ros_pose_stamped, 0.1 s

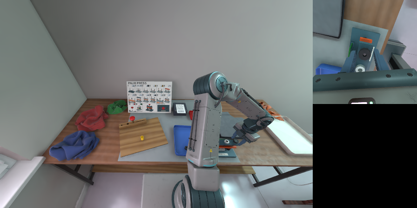R 344 -359 941, 0 0 -100, -95 -30 0, 40. Base. Head 0 42. Camera 7 150 1554, 74 0 -67, 0 -100 0
pose: {position: {x: 0.3438, y: -0.3586, z: 0.9415}, orientation: {x: -0.806, y: 0.593, z: 0.002, w: 0.000}}
gripper: {position: 0.0398}
base: {forward: 0.0000, left: 0.0000, turn_left: 0.000}
head: {pan: 0.002, tilt: 0.734}

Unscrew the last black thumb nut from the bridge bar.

pose: {position: {x: 0.3448, y: -0.3576, z: 0.9354}, orientation: {x: -0.806, y: 0.592, z: 0.002, w: 0.000}}
